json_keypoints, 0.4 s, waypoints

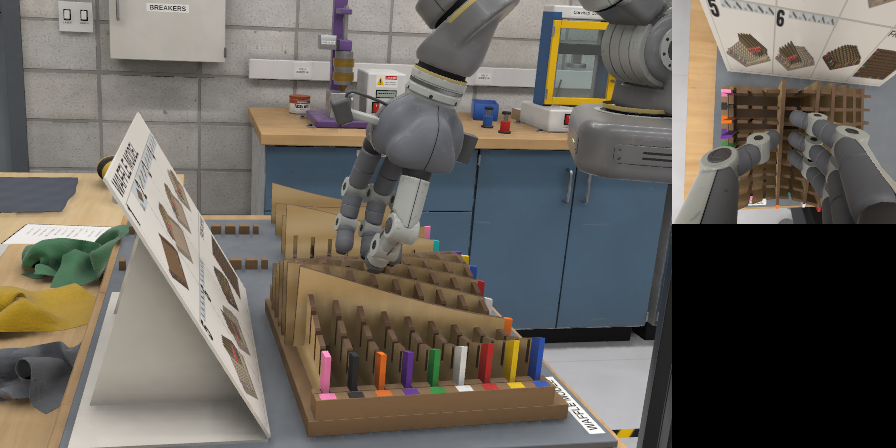R 402 518 170, 28 1 -96, 39 -91 10, 10, tips 0 -17 175, 30 16 178, 0 16 178, -30 16 178. Base. Camera 275 1353 428, 19 -94 -27, -98 -21 5
{"arm": {"points": [367.9, 516.4, 285.3, 395.8, 531.5, 168.6, 407.5, 504.2, 171.7], "thumb": [0.0, -17.4, 175.4], "index": [30.3, 15.7, 178.1], "middle": [0.0, 15.8, 178.0], "ring": [-30.3, 16.3, 178.5]}, "base": [0.0, 0.0, 0.000]}

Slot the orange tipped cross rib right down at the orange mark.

{"arm": {"points": [378.7, 526.4, 291.2, 407.9, 539.2, 175.0, 416.2, 519.9, 176.9], "thumb": [0.0, -13.5, 176.4], "index": [30.3, 10.9, 178.1], "middle": [0.0, 10.9, 178.0], "ring": [-30.3, 10.3, 178.5]}, "base": [0.1, 0.0, 0.000]}
